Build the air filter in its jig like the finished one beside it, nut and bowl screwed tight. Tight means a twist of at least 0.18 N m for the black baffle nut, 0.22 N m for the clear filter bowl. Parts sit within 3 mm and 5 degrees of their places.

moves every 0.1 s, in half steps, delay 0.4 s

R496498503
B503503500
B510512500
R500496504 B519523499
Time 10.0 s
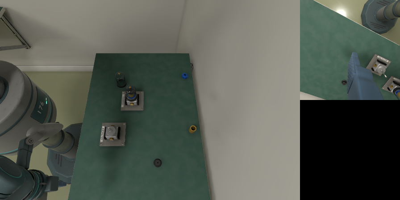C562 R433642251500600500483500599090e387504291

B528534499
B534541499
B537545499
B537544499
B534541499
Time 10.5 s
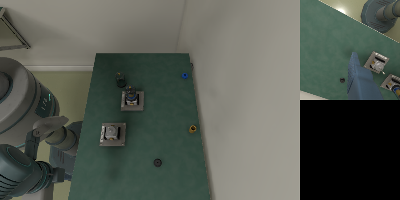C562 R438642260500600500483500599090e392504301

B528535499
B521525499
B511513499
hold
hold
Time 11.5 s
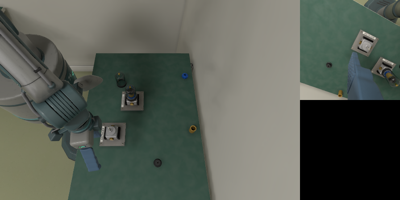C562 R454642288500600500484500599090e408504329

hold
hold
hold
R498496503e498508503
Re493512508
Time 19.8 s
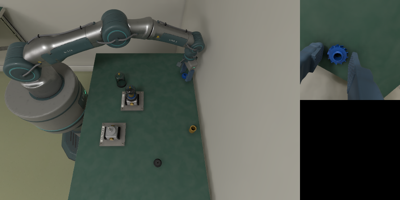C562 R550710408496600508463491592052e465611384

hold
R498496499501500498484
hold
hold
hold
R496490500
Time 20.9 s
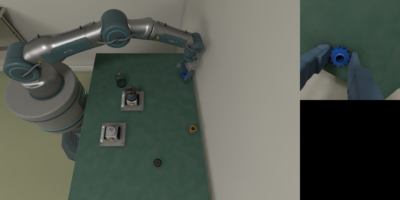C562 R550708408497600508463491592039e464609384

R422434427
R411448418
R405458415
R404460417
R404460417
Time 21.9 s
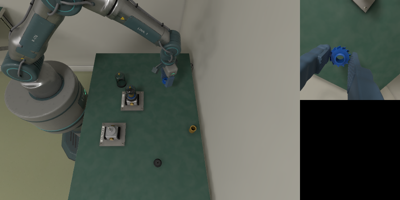C562 R513680374498600509463491592039e436560366

R409460417498500503500
R409462417
R408464419
R407464421
R407472421
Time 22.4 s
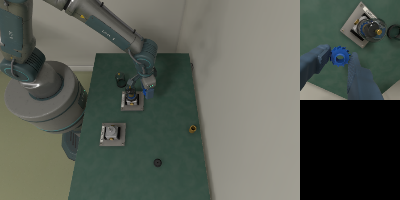C562 R489669351498600509463491592039e416546357

R404482417
R407504416
R413530422
R433552440
R462566465
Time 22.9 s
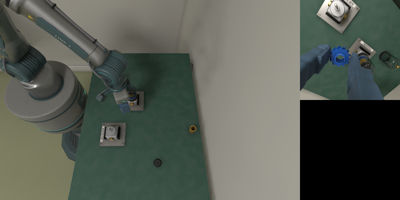C562 R464662330498600509463491592039e397539352

R485560485
R496542495
R497522501
R497508501
hold
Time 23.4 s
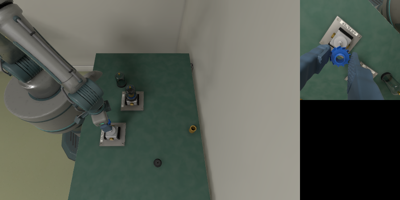C562 R450675316496600509463491592039e399541345

hold
hold
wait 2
R500498504
hold
hold
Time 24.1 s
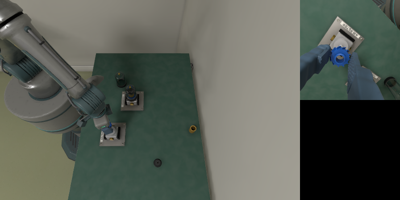C562 R450678316496600508463491592039e401542344

hold
R498508499
R499522497
R501538498
R502544501
R501542503500500500500
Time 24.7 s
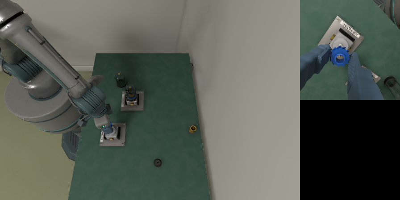C562 R450679316496600508463491592039e401542343

R498536503
R496526503
R496516503
R497512501
R496512503
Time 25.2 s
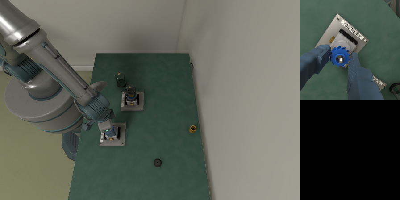C562 R451690316496600508463491592039e410547338

R497508501
R497506501
R499500502
R499500502
hold
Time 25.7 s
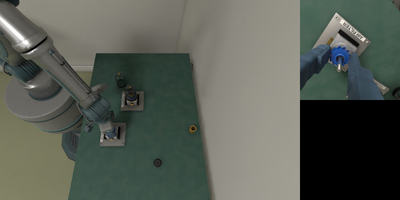C562 R451694316496600508463491592039e412548336

hold
R499498502500500500515
R498498503500500500508
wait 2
R496496503
R495494502
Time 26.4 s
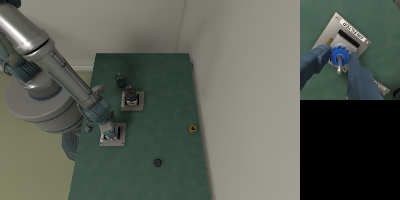C562 R451695316496600508463491592039e413549336

R496484503
R496470503
R498450503
R499434502
R503426504
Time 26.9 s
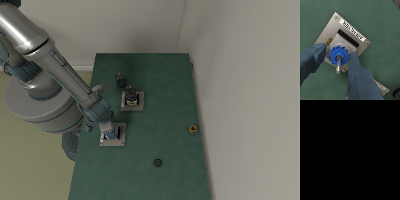C562 R451694316496600509463491592047e412548337

R511430504
R544450507500496500500
R580474508498494499500
R609494510498494499500
R619506509498492499500
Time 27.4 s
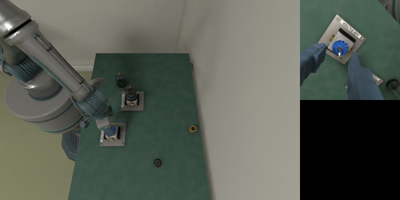C562 R451679317496600508463491592047e401542344

R619514509497490498500
R614520509497490496500
R616522510497490496500
R620522510496490495500
R621520513496490495500
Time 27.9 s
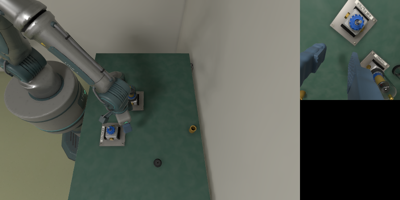C562 R476676318496600506457492590047e417549343

R618518511497492494500
R617522508498492495500
R618526506497490496500
R617532504496490495500
R613534503497492494500
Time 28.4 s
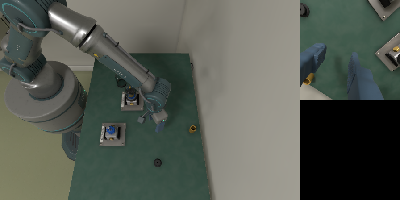C562 R509681321497600503449496586047e438565343

R601536504498494495500
R586538507497494496500
R554536505
R524532502
R505516498500500496500
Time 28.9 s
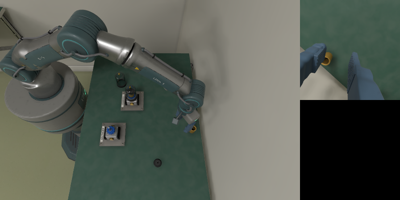C562 R540690322498600501443498582047e457591342

hold
hold
hold
R499508497
R499520493
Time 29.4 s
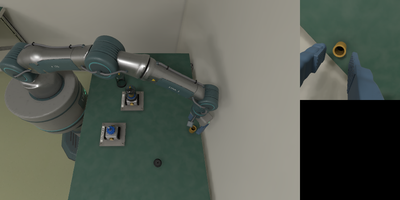C562 R550697322500600500441500581047e462603342

R501536494
R501544498
R500538500
R497522498
R497508498
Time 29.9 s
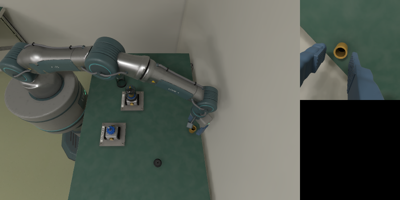C562 R551702321500600500441500581047e463606342

hold
hold
hold
hold
hold
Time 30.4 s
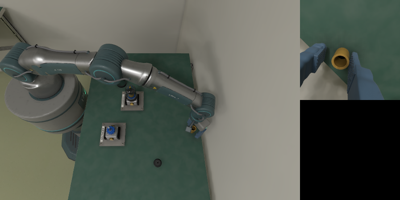C562 R551708320500600500441500581047e464610341

R495496502
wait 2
R496496503
hold
R496496503500500500478
hold
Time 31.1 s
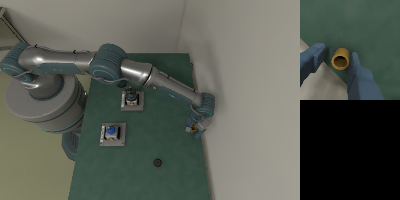C562 R551708320500600500441500581047e464610341

hold
hold
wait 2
R497496501500500500494
R496482503
R493466501
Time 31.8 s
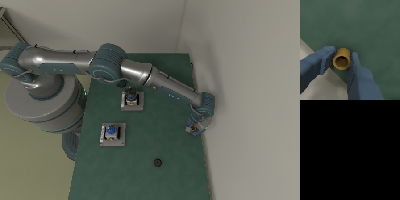C562 R551708320500600500441500581029e464610341

R475446500
R449434497
R416432494
R394440493
R385446493
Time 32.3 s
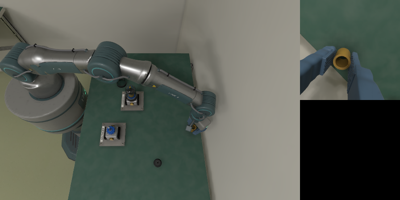C562 R549703320500600500441500581029e462604341

R386450496
R382458494
R378464494
R374466492
R375464494
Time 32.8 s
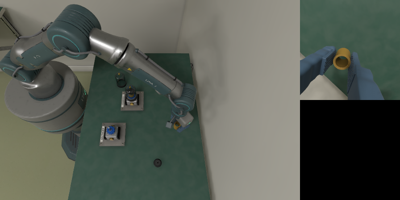C562 R523687318501600500441501581029e444572341

R376462493
R378462494
R380464493
R383466492
R383472492
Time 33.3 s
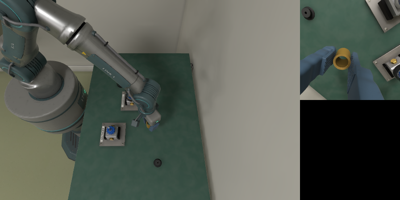C562 R490678316501600500441501581029e422552343

R387480494
R404496495
R429512497
R463520497
R487520499
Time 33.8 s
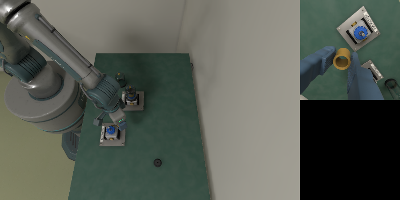C562 R459671314501600500441500581029e399540347

R497512501
hold
hold
R499510502
R501526503502500501500
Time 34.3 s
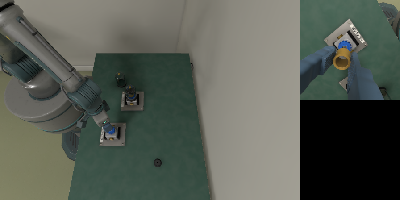C562 R450676314500600500441500581029e397540347

R501540503
R496542503
R494536503
R495528502
R497520501
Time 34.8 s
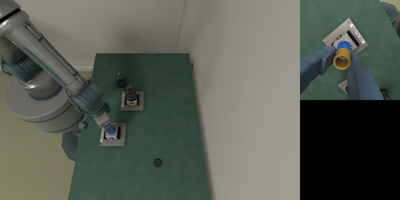C562 R450681314499600501441498581029e401542344

R497514501
R499508502
R499508502
R502508501
hold
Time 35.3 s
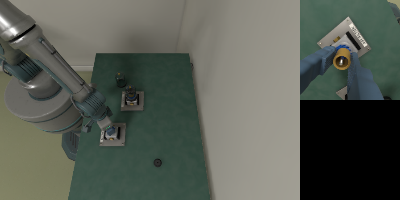C562 R450689314500600501441499581029e406544341

hold
hold
hold
R496496503501500498514
R497496505
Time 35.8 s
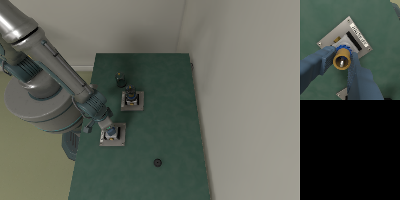C562 R450690314499600501441499581029e408545340

hold
R496494503
R495494502
R494492503
R495486504
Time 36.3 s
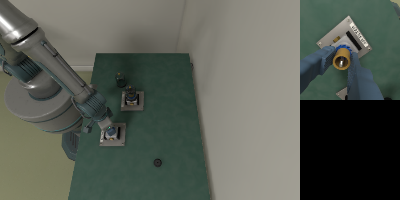C562 R450690314500600501441499581043e407545340

R498472503
R501452503
R504436500
R520442488500494500500
R540462474501488503500
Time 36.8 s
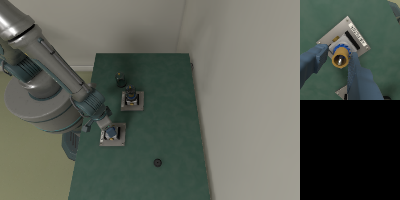C562 R450687315500600502441499581043e404543342

R567492457503476504500
R587514448503464504500
R593530440504456505500
R592536437503454504500
R591540436503456504500
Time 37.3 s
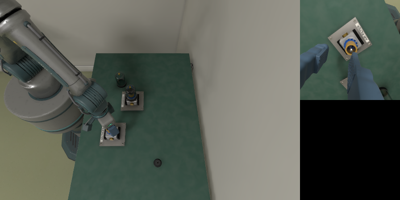C562 R458676309499600502433497575043e404543342

R592542437501456503500
R593546435500454504500
R591548436500456504500
R581554442498462503500
R567556450499470502500
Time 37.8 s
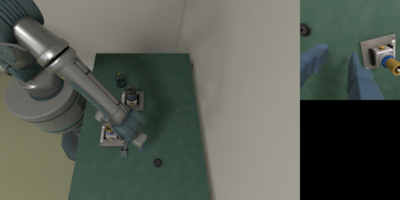C562 R484686292492600505409491541043e427561328

R542544471498482499500
R518530487
R503512499
hold
hold
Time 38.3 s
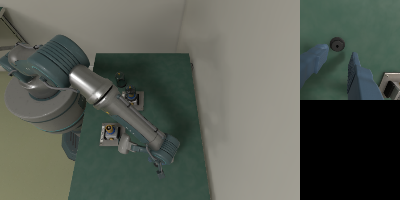C562 R503700278486599503402486511043e443585319

hold
R497498501
R497498501
R498500499
hold
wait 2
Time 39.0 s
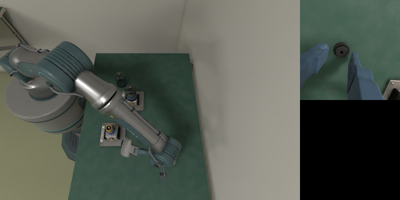C562 R504702278487599501401487511043e444586318

R495500502
R493508501
R496520500
R500528500
R502524501
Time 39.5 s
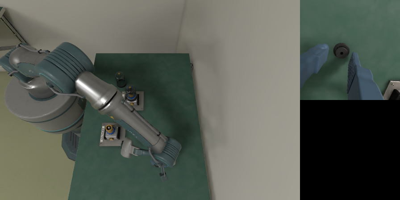C562 R504703277487599501401487511043e444586318

R499514502
R498504503
hold
hold
R497498501
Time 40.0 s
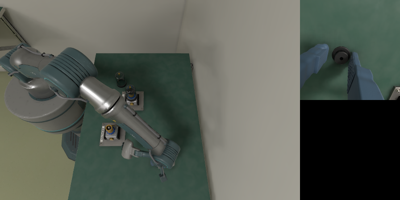C562 R504709277487599501401487511043e446590317

hold
hold
R499496502500500500479
hold
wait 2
R496494503500500500495
